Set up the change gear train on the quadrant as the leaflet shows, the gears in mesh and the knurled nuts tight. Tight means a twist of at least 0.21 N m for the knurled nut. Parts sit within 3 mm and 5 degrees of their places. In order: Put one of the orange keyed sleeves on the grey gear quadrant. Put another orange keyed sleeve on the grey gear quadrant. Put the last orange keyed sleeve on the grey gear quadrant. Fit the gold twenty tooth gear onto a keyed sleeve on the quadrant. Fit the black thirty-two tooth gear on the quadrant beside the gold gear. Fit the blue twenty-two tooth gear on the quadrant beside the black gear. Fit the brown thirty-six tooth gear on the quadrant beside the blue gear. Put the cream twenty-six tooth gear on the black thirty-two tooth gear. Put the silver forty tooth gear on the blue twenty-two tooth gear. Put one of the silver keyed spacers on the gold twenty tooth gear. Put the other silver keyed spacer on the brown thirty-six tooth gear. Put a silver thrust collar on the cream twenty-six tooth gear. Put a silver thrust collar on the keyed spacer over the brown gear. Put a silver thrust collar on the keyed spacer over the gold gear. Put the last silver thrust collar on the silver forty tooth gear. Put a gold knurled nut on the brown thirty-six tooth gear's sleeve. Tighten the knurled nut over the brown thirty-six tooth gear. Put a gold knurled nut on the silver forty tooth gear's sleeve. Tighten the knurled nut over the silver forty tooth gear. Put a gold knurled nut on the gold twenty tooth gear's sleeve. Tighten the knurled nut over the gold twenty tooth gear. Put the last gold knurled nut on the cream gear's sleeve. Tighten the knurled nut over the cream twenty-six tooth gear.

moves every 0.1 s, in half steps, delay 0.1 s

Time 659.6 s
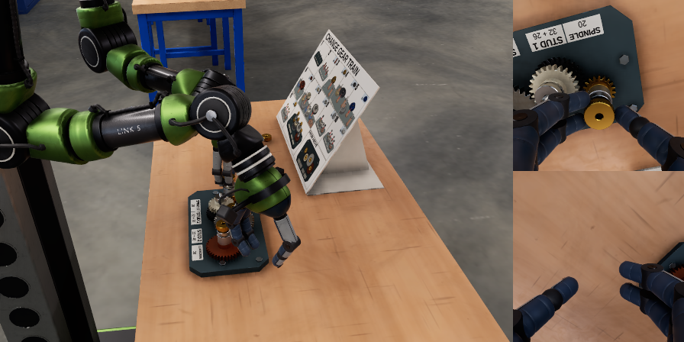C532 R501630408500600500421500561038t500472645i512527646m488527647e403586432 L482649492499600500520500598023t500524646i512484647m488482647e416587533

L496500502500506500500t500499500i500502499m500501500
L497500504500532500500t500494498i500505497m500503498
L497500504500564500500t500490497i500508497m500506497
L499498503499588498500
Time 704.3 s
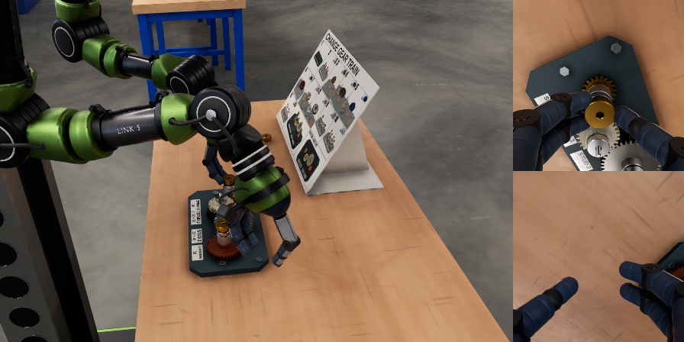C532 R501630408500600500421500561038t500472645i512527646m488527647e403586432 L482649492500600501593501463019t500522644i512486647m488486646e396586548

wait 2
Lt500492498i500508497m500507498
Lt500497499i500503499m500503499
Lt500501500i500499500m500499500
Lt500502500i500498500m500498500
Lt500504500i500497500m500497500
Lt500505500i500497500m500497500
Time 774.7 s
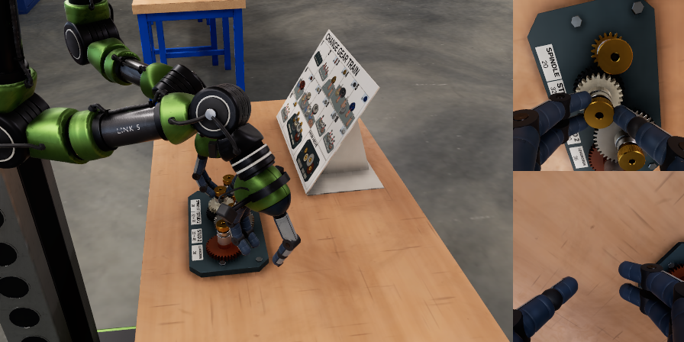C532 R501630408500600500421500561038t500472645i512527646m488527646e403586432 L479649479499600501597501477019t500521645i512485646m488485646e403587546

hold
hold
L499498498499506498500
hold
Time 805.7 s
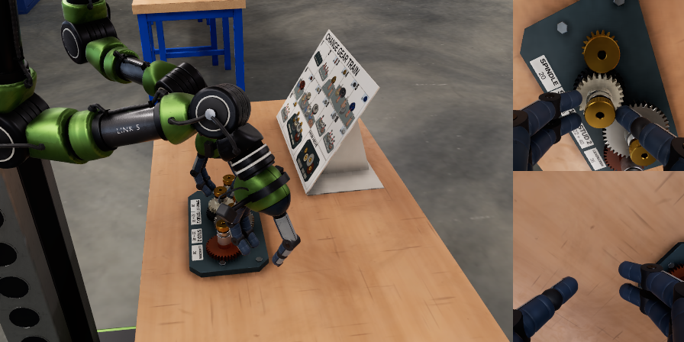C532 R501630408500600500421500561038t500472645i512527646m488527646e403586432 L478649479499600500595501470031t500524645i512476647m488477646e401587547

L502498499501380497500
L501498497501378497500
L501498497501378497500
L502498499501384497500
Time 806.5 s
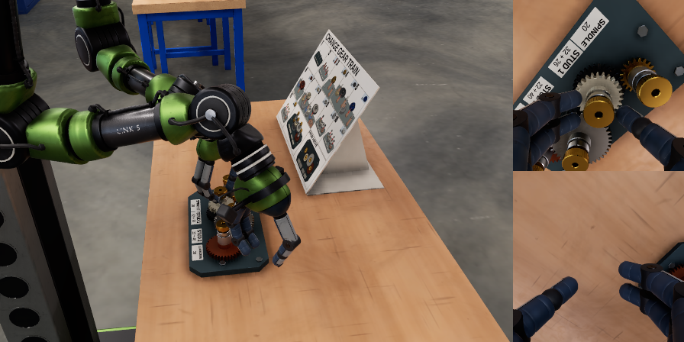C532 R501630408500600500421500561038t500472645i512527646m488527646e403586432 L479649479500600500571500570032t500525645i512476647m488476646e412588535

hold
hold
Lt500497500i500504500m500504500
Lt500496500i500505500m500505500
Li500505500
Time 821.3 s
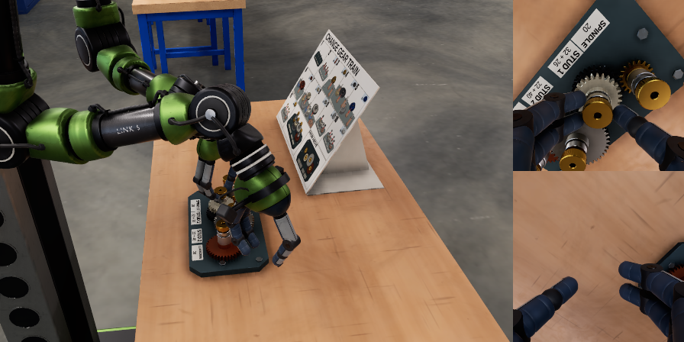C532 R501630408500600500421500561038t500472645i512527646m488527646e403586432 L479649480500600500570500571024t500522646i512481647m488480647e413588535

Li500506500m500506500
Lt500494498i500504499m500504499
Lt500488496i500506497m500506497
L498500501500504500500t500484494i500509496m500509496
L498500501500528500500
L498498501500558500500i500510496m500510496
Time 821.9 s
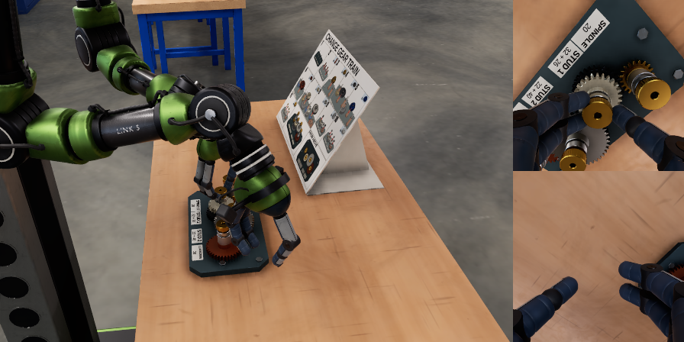C532 R501630408500600500421500561038t500472645i512527646m488527646e403586432 L479649480500600500570500571019t500520646i512483647m488483647e413588535

L496498502500580500500
L497498504499592498500
L496498502499596498500
L496498502499596498500
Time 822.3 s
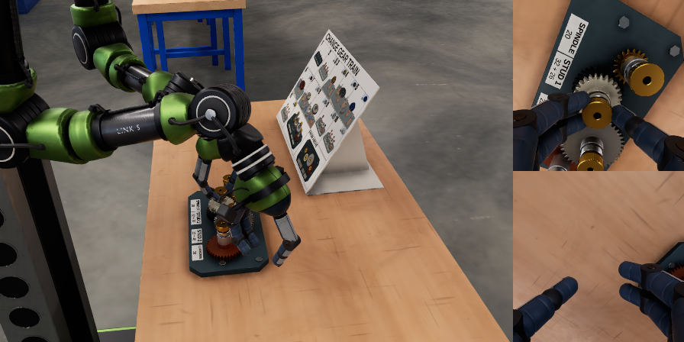C532 R501630408500600500421500561038t500472645i512527646m488527646e403586432 L479649480499600500591501542019t500519645i512484646m488483646e409588539

L496498502499596498500
L496498502499598498500
L496498502499598498500
L496498502499592498500
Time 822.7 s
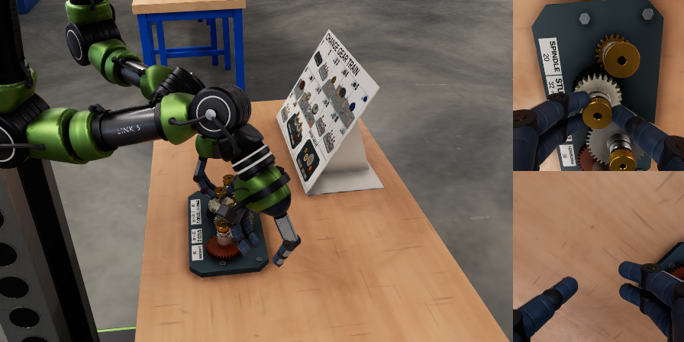C532 R501630408500600500421500561038t500472645i512527646m488527646e403586432 L479649479499600501600501490019t500519645i512484646m488483646e404587545

L496498502499568498500
hold
hold
hold
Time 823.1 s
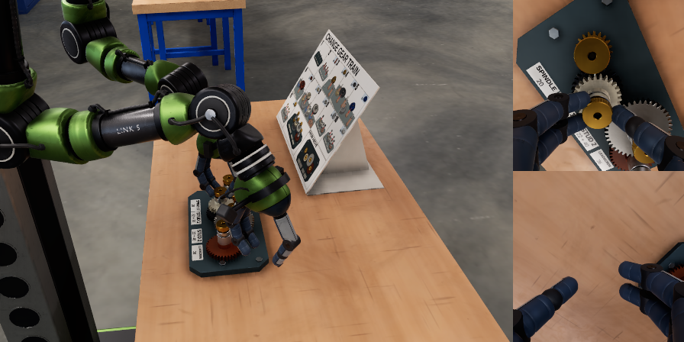C532 R501630408500600500421500561038t500472645i512527646m488527646e403586432 L479649479500600501588500452019t500519645i512484646m488483646e401587547

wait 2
Lt500489497i500507498m500507498
Lt500496499i500503499m500502499
Lt500501500i500499500m500499500
Lt500502500i500498500m500498500
Lt500503500i500497500m500497500
Lt500503500i500495500m500496500
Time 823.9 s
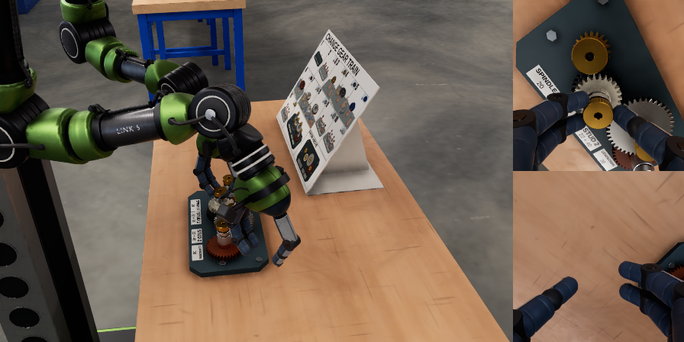C532 R501630408500600500421500561038t500472645i512527646m488527646e403586432 L479649479500600501586500450023t500522646i512483647m488482646e400587547

Lt500504499i500494500m500495500
hold
Lt500501500
hold
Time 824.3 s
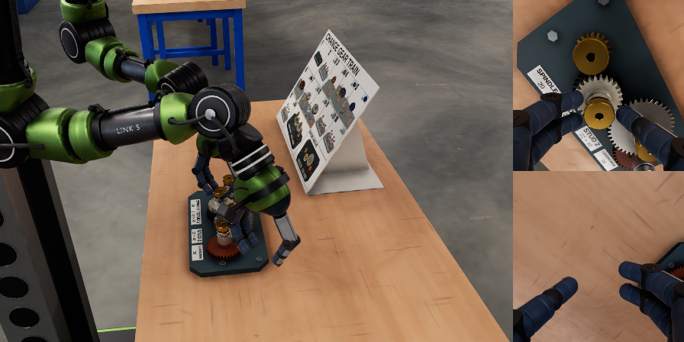C532 R501630408500600500421500561038t500472645i512527646m488527646e403586432 L479649480500600501586500450032t500526645i512477647m488477646e400587547

L498498501500494500500t500499500
L498500501500464500500t500499500
L497500499500428500500
L497500499500400500500
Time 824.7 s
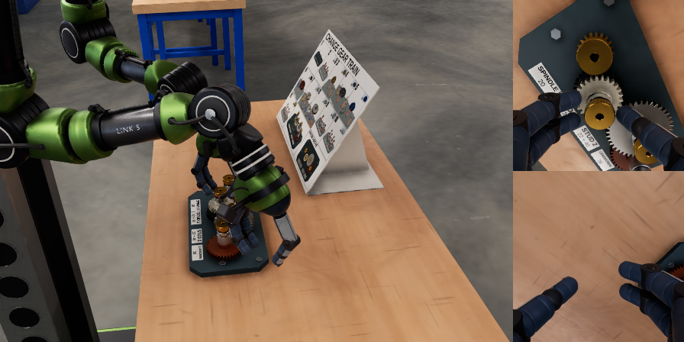C532 R501630408500600500421500561038t500472645i512527646m488527646e403586432 L479649480499600501591501458032t500525645i512476647m488476646e400587547

L499498498499386498500
L501498497499380498500
L503498496501378497500
L501498497501378497500
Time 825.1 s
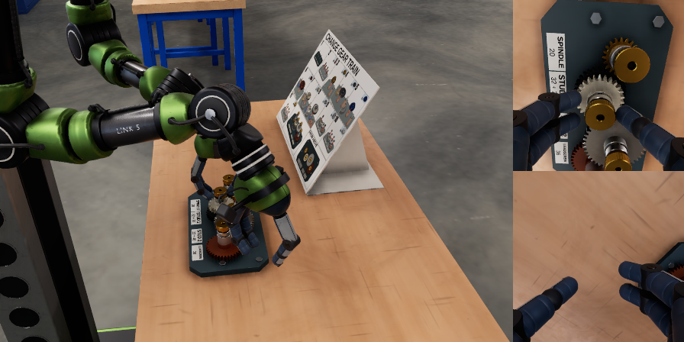C532 R501630408500600500421500561038t500472645i512527646m488527646e403586432 L478649480499600500599501517032t500525645i512476647m488476646e405587544

L500498500502384499500
L498498501502416499500
L498498501502450499500
L498498501
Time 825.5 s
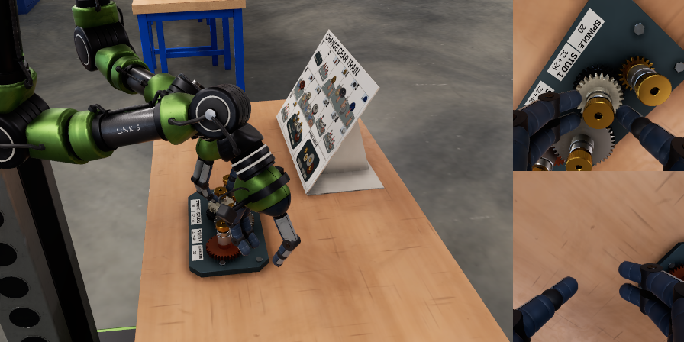C532 R501630408500600500421500561038t500472645i512527646m488527646e403586432 L479649480500600499574501567032t500525645i512476647m488476646e411588536

hold
hold
hold
Lt500496500i500504500m500504500
Lt500495500i500505500m500505500
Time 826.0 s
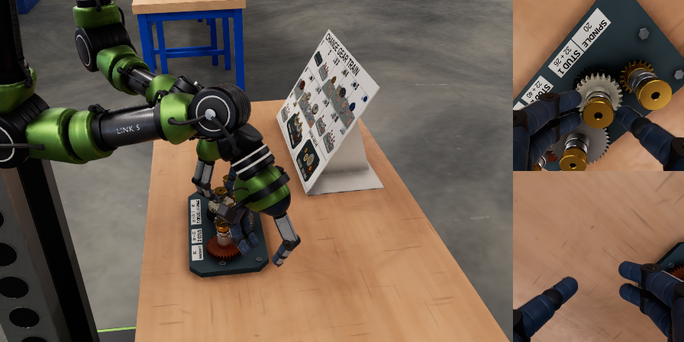C532 R501630408500600500421500561038t500472645i512527646m488527646e403586432 L479649480500600500570500572032t500525645i512476647m488476646e413588534

Lt500495500i500505500
Lt500495500i500505500m500505500
Lt500501500i500505500m500505500
Lt500501500i500505500m500505500
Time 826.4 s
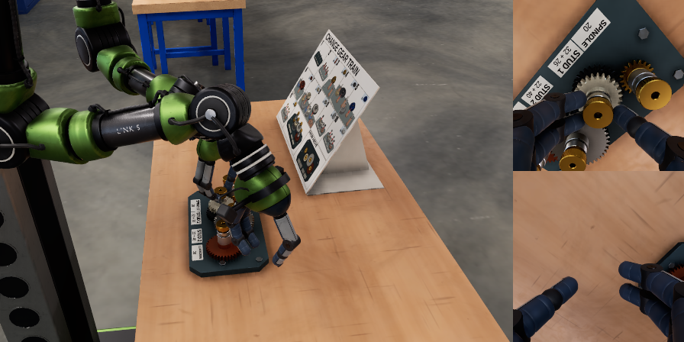C532 R501630408500600500421500561038t500472645i512527646m488527646e403586432 L479649480500600500570500572023t500521646i512481647m488481646e413588534

L497498499500506500500t500496499i500502500m500501500
L498500501500530500500t500490497i500504498m500504498
L498500501500558500500t500485495i500507497m500507497
L498500501500580500500t500485494i500509496m500508496
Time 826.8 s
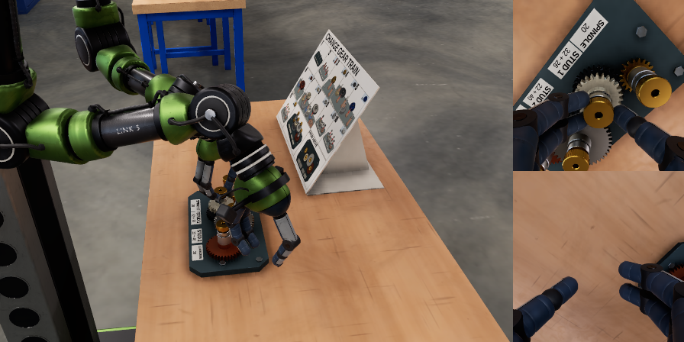C532 R501630408500600500421500561038t500472645i512527646m488527646e403586432 L479649480500600500575500566020t500520646i512483647m488483646e412588535

L496500502500592500500m500509497
L496498502499596498500t500486495
L496498500499598498500
L496498500499598498500
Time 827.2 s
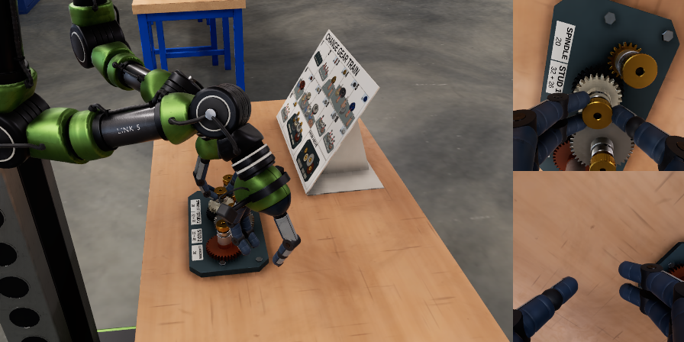C532 R501630408500600500421500561038t500472645i512527646m488527646e403586432 L479649480499600501597501523019t500519645i512484646m488483646e408588541

L497498499499598498500
L496498502497598499500
L496498502497592499500
L496498500497568499500
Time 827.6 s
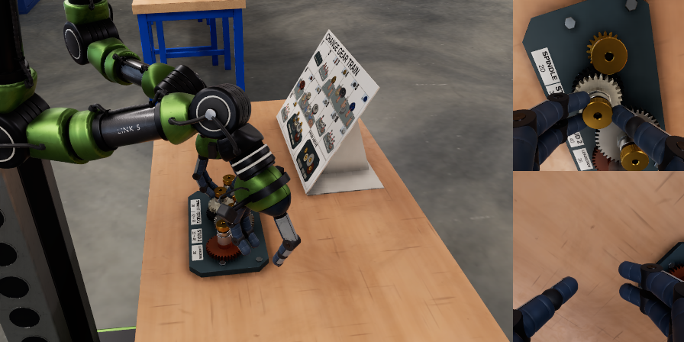C532 R501630408500600500421500561038t500472645i512527646m488527646e403586432 L479649479499600501596501471019t500519645i512484646m488483646e403587546

hold
hold
L496498502499506498500
hold
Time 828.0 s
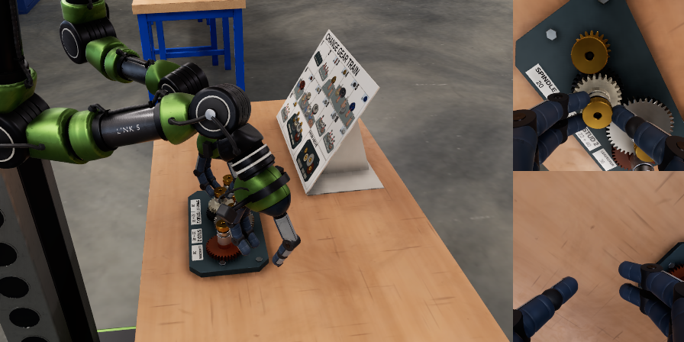C532 R501630408500600500421500561038t500472645i512527646m488527646e403586432 L479649479500600500587500450019t500519645i512484646m488483646e400587547

hold
Lt500490497i500506498m500507498
Lt500497499i500502499m500502499
Lt500501500i500499500m500499500
Lt500502500i500498500m500498500
Lt500503500i500497500m500497500
Lt500503500i500496500m500496500
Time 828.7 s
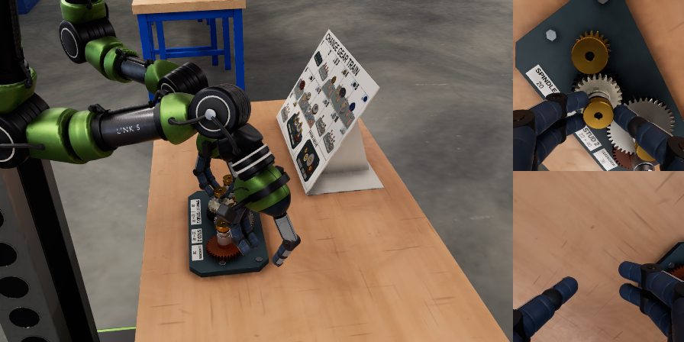C532 R501630408500600500421500561038t500472645i512527646m488527646e403586432 L479649479500600500586500449023t500522645i512482646m488482646e400587547

hold
Li500497500m500497500
L497500499500494500500i500497500m500497500
L497500499500464500500
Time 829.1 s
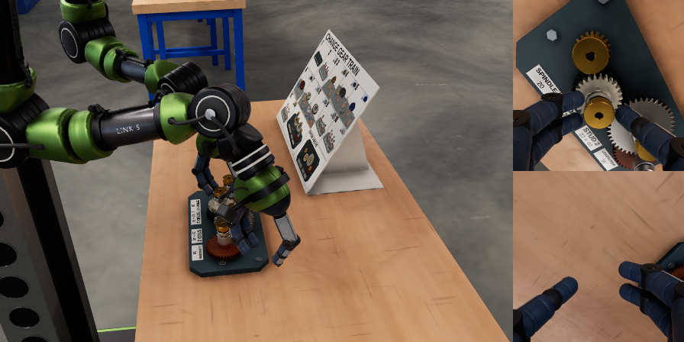C532 R501630408500600500421500561038t500472645i512527646m488527646e403586432 L479649479500600500586500450029t500525645i512478646m488478646e400587547

L497500499501428502500
L497498499500400500500
L500498500500386500500
L500498500501380497500
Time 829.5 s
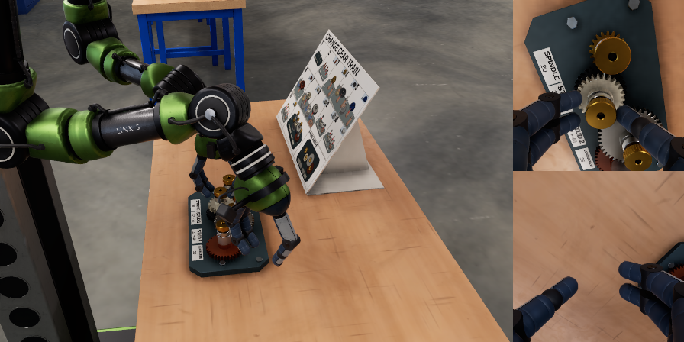C532 R501630408500600500421500561038t500472645i512527646m488527646e403586432 L478650479499600500599501484031t500525646i512477646m488476646e402587546

L502498499501378497500
L499498498501378497500
L499498498502384499500
L499498498502414499500
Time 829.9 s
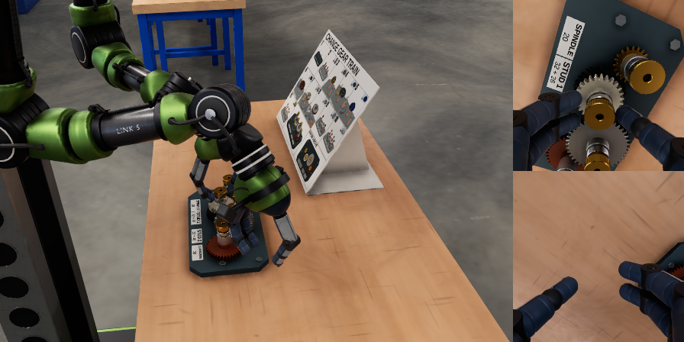C532 R501630408500600500421500561038t500472645i512527646m488527646e403586432 L478650480499600499588501548032t500525645i512476646m488476646e408588540

hold
L498498501
hold
hold
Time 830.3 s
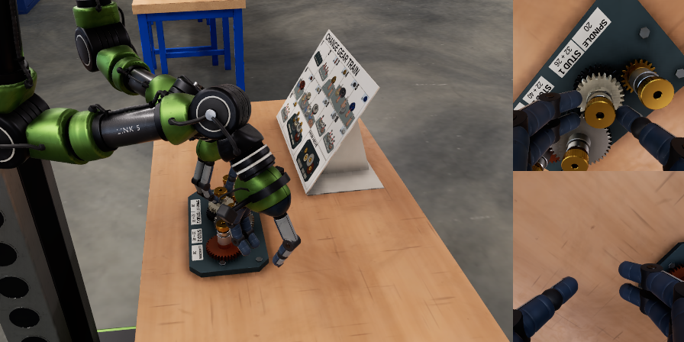C532 R501630408500600500421500561038t500472645i512527646m488527646e403586432 L479649479500600500570500571032t500525645i512476646m488476646e412588535

hold
Lt500496500i500504500m500504500
Lt500495500m500505500
Lt500495500i500504500
Lt500501500i500504500m500505500
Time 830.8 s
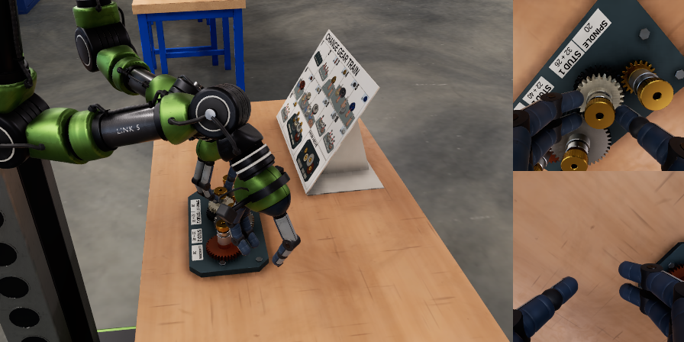C532 R501630408500600500421500561038t500472645i512527646m488527646e403586432 L478649479500600500570500571027t500523646i512479646m488479646e413588534

Li500504500m500505500
Li500504500m500505500
Li500504500m500505500
Li500504500m500499500
L499498503500504500500t500499500i500502500m500499500
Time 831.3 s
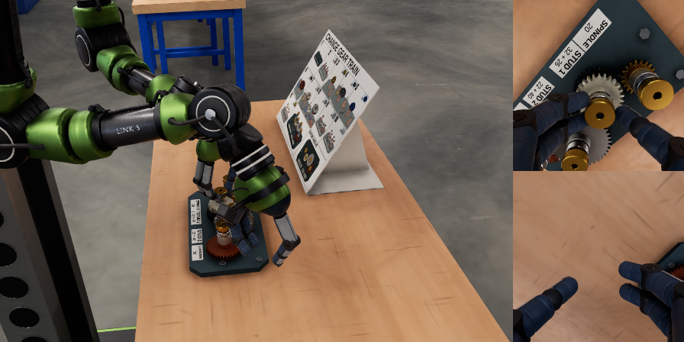C532 R501630408500600500421500561038t500472645i512527646m488527646e403586432 L478649479500600500570500571023t500524646i512484647m488484647e413588534

L499498503500528500500t500494498i500502499m500504498
L499498503500558500500t500490497i500505498m500508498
L498498501500580500500t500494498i500504498m500506498
L498498501499592498500t500494498i500506498m500506498
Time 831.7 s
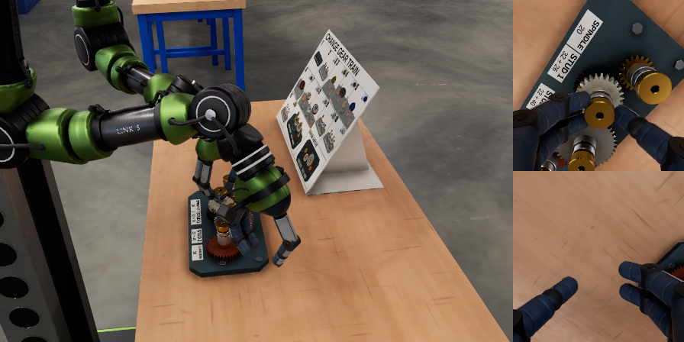C532 R501630408500600500421500561038t500472645i512527646m488527646e403586432 L479649479499600500582501558020t500522645i512484647m488484647e411588536

L498498501499594498500t500493498i500507498m500507498
L498498501499596498500t500492498
L498498501499596498500
L501498502499598498500
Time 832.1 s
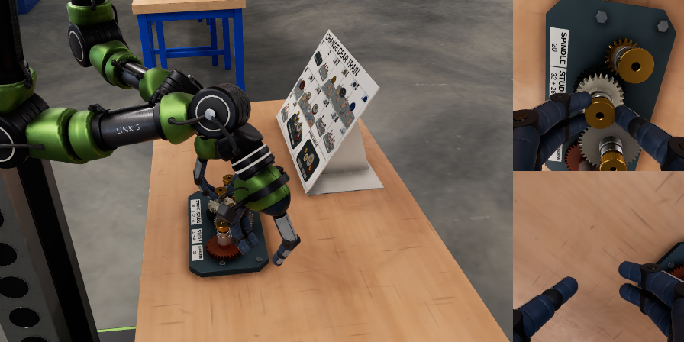C532 R501630408500600500421500561038t500472645i512527646m488527646e403586432 L478649479499600501599501510020t500522645i512485646m488485647e406588542

L501498502499598498500
L500498500499592498500
L500498500498566496500
L500498500496538497500
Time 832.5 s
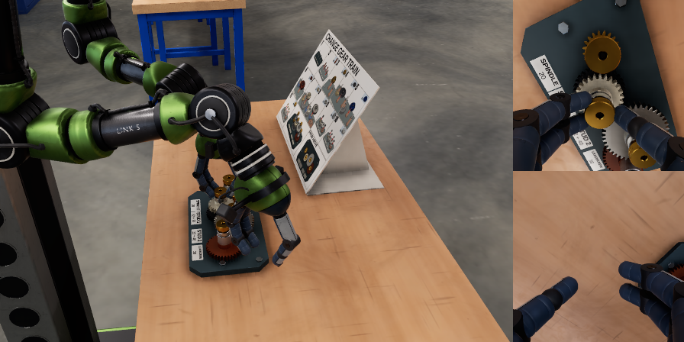C532 R501630408500600500421500561038t500472645i512527646m488527646e403586432 L479649479499600501591501459020t500522645i512485647m488485647e402587546

hold
hold
L499498498500502500500
hold
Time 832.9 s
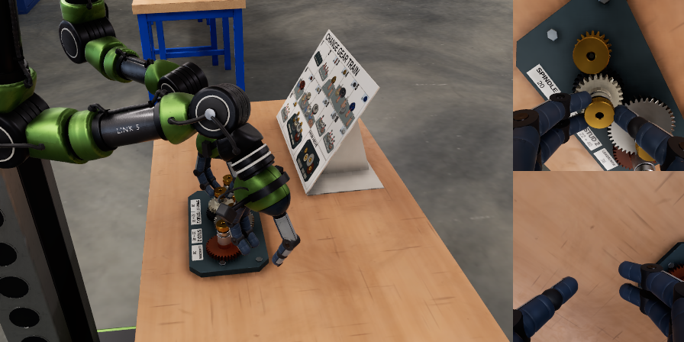C532 R501630408500600500421500561038t500472645i512527646m488527646e403586432 L479649479500600500586500450019t500521645i512485647m488485647e400587547

Lt500491497i500507497m500509497
Lt500493498i500506498m500507498
Lt500498499i500502499m500502499
Lt500501500i500499500m500499500
Lt500502500i500498500m500498500
Lt500504500i500497500m500497500
Lt500505500i500496500m500496500
Lt500503500i500493499m500493499
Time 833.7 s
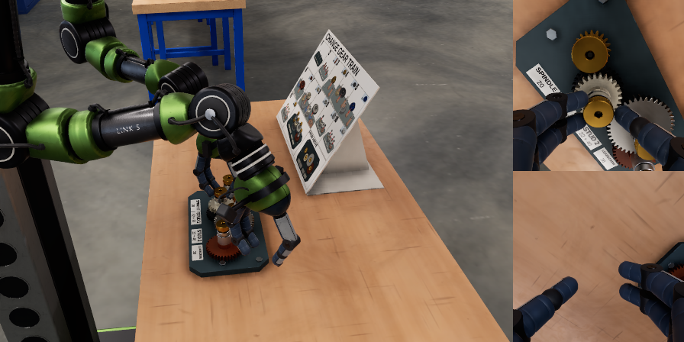C532 R501630408500600500421500561038t500472645i512527646m488527646e403586432 L479649479500600500586500449026t500524645i512482647m488482647e400587547

Lt500499500
L496500502500494500500t500498500i500496500m500497500
L496500502500464500500t500499500
L496500502500428500500
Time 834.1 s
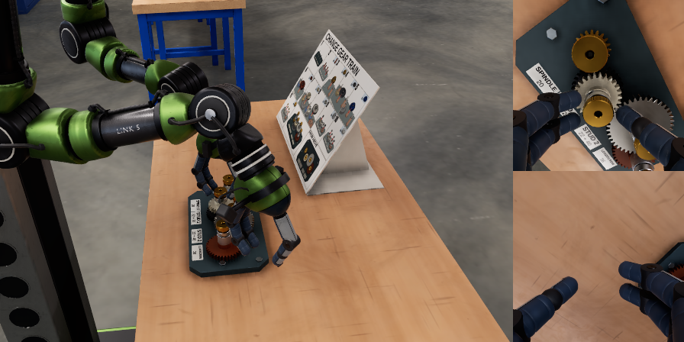C532 R501630408500600500421500561038t500472645i512527646m488527646e403586432 L479649479500600500587500451032t500525645i512476646m488476647e400587547

L498500501500400500500i500501500
L500498500502386499500i500501500
L502498499501380497500
L502496499501378497500
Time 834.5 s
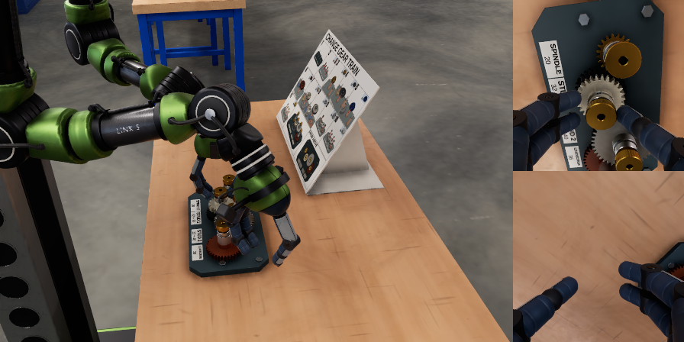C532 R501630408500600500421500561038t500472645i512527646m488527646e403586432 L478650480499600500600501500032t500525645i512476647m488476647e403587545

L501498497501378497500
L499498498502384499500
L499498498502414499500
hold
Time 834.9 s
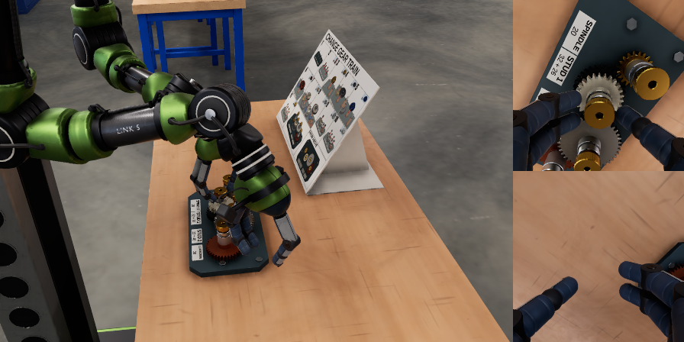C532 R501630408500600500421500561038t500472645i512527646m488527646e403586432 L479649479500600499580501560032t500525645i512476646m488476647e410588538

hold
L498498501
hold
hold
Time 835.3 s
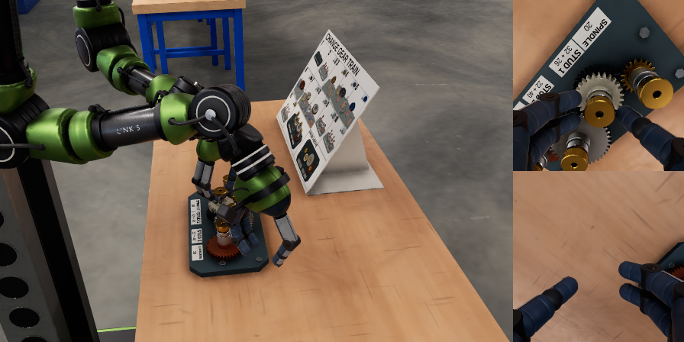C532 R501630408500600500421500561038t500472645i512527646m488527646e403586432 L479649479500600500570500571032t500525645i512476646m488476647e413588534

Lt500497500i500504500m500505500
Lt500496500i500505500m500506500
Lt500496500i500505500
Lt500496500i500505500m500506500
Lt500501500i500505500m500506500
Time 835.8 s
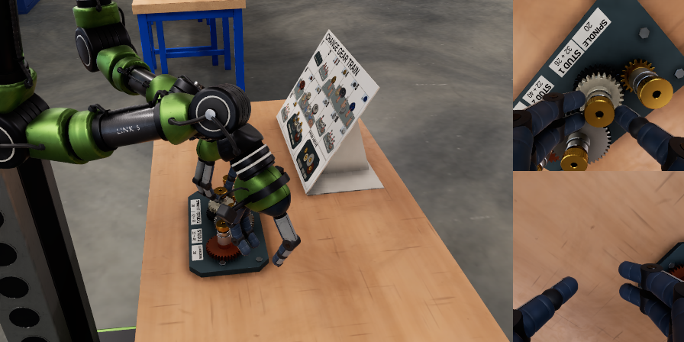C532 R501630408500600500421500561038t500472645i512527646m488527646e403586432 L479649479500600500570500571025t500523645i512480647m488481647e413587534

Li500505500m500506500
L496500502500504500500t500499500i500501500m500501500
L496500502500528500500t500493498i500503499m500504498
L497500504500558500500t500487496i500506497m500507496
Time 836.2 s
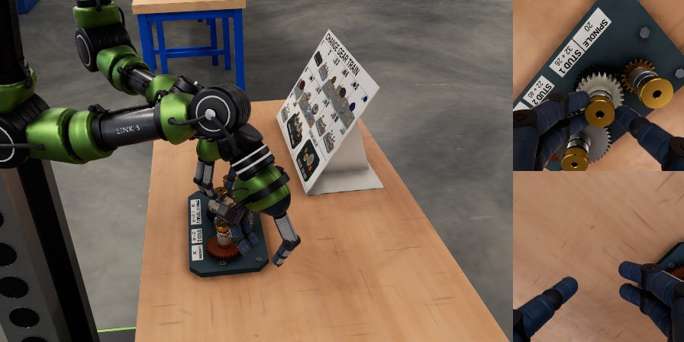C532 R501630408500600500421500561038t500472645i512527646m488527646e403586432 L479649479500600500570500571022t500523646i512484647m488485648e413587534

L499500503500580500500t500485495i500509496m500510496
L497498504499592498500
L496498502499596498500
L496498502499598498500t500488496
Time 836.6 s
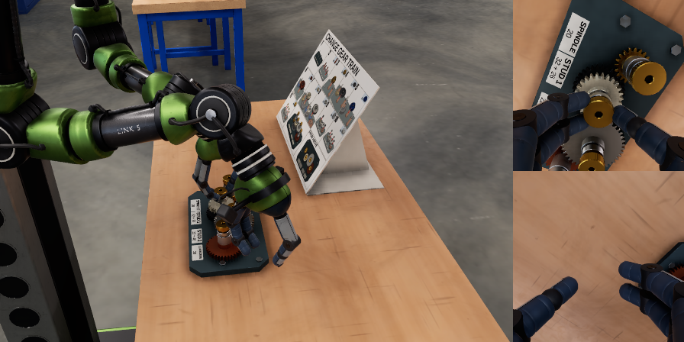C532 R501630408500600500421500561038t500472645i512527646m488527646e403586432 L479649479499600500591501542019t500520645i512484646m488485646e409588539

L496498502499598498500
L496498502499598498500
L496498502499596498500
L497498504499592498500
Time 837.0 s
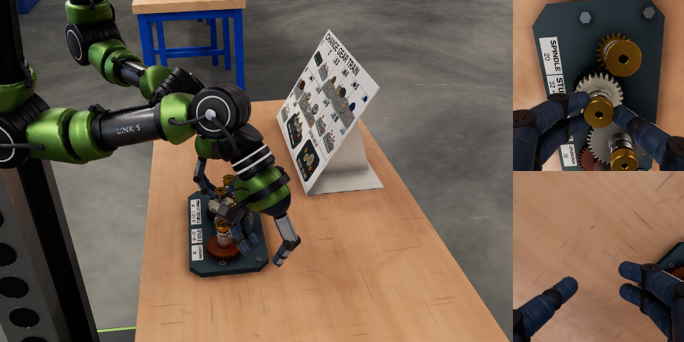C532 R501630408500600500421500561038t500472645i512527646m488527646e403586432 L479649479499600501600501490019t500520645i512484646m488485646e404587545

L499498503499568498500
hold
hold
L498498501497506499500
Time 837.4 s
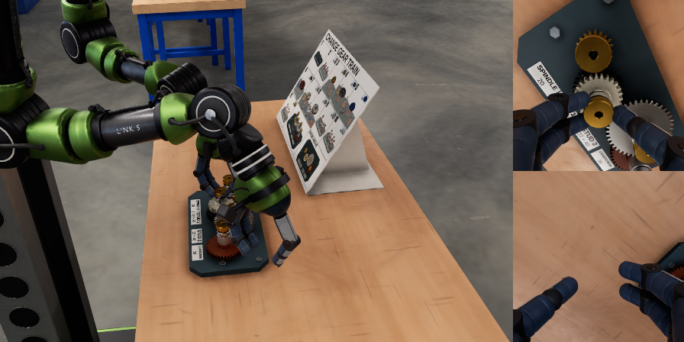C532 R501630408500600500421500561038t500472645i512527646m488527646e403586432 L479649479500600501588501452019t500520645i512484646m488485647e401587547

hold
hold
hold
Lt500491497i500507498m500507497
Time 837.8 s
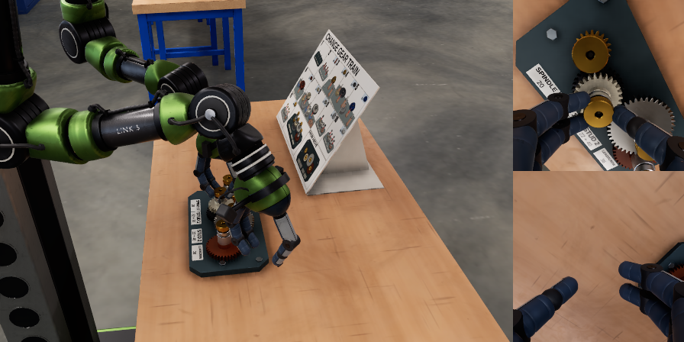C532 R501630408500600500421500561038t500472645i512527646m488527646e403586432 L479649479500600500586500450019t500520645i512484646m488485647e400587547

Lt500497499i500502499m500502499
Lt500501500i500499500m500499500
Lt500502500i500498500m500498500
Lt500503500i500497500m500497500
Lt500504500i500496500m500496500
Lt500504500i500495500m500492500
L498498501t500501500i500495500
Lm500496500
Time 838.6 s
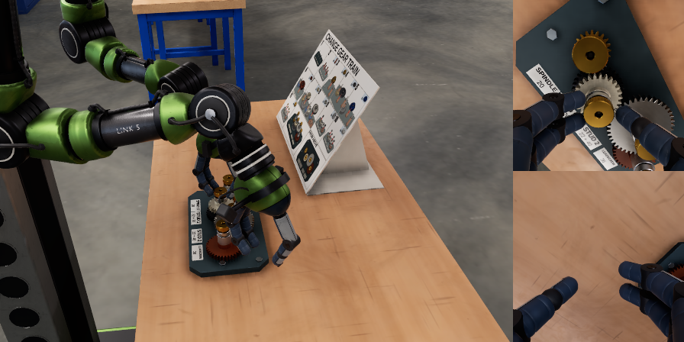C532 R501630408500600500421500561038t500472645i512527646m488527646e403586432 L479649479500600500586500450029t500525645i512479646m488480647e400587547

hold
L498500501500494500500
L496500502500466500500
L496500502501432502500
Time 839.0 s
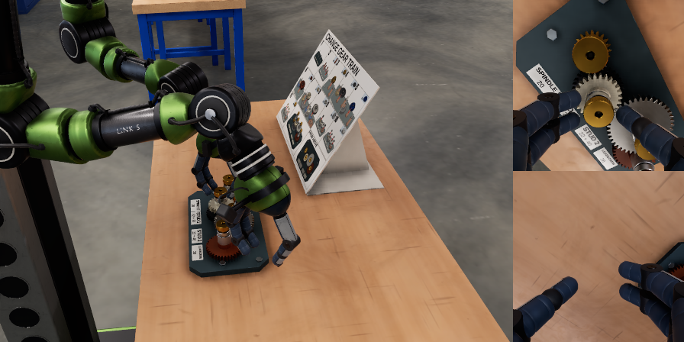C532 R501630408500600500421500561038t500472645i512527646m488527646e403586432 L479649479500600500587500450033t500525645i512476646m488476647e400587547

L496500502500404500500
L500500500502390499500
L500500500501384497500
L501500497501382497500
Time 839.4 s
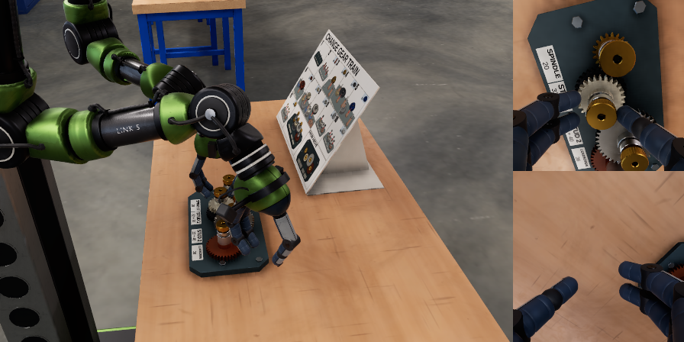C532 R501630408500600500421500561038t500472645i512527646m488527646e403586432 L478650480499600500600501490033t500525645i512475646m488476647e403587546

L500500500501382497500
L502498499502388499500
L500498500502418499500
hold
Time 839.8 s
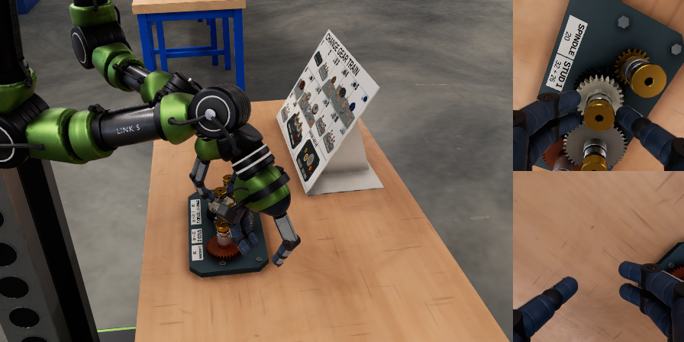C532 R501630408500600500421500561038t500472645i512527646m488527646e403586432 L478650480499600500586501551033t500525645i512475646m488476647e409588538

hold
hold
hold
hold
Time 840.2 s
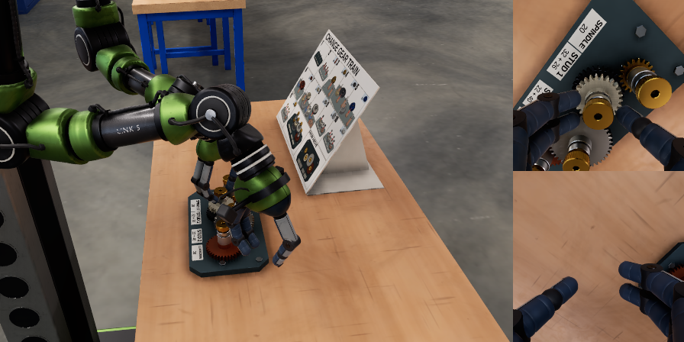C532 R501630408500600500421500561038t500472645i512527646m488527646e403586432 L479650480500600500574500568033t500525645i512475646m488476647e412588535

Lt500497500i500504500m500505500
Lt500496500
Li500504500m500505500
Lt500496500i500504500m500505500
